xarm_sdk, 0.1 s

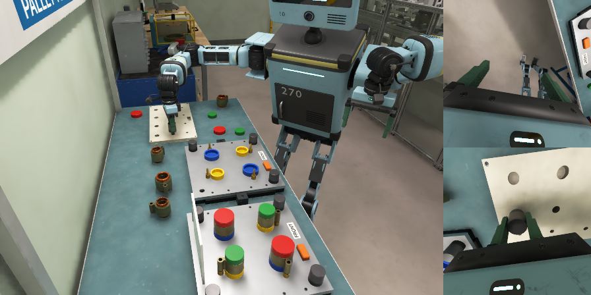R 449 -462 934, -1 0 -100, -61 -79 1, 34. L 373 294 1127, 0 0 -100, 0 -100 0, 110. Base. Camera 1295 372 1589, -69 -47 -55, -55 83 0
right.set_servo_cartesian([449.0, -462.4, 934.3, 179.6, 0.1, -37.6])
right.set_gripper_position(266)
left.set_servo_cartesian([373.2, 293.6, 1127.2, -180.0, 0.0, 0.0])
left.set_gripper_position(850)
base.move(0.0, 0.0, 0.0)

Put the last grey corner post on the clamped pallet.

right.set_servo_cartesian([465.2, -443.5, 969.4, 179.6, 0.0, -37.5])
right.set_gripper_position(3)
left.set_servo_cartesian([373.2, 293.8, 1127.1, -180.0, 0.0, 0.0])
base.move(-0.1, -0.2, 0.0)
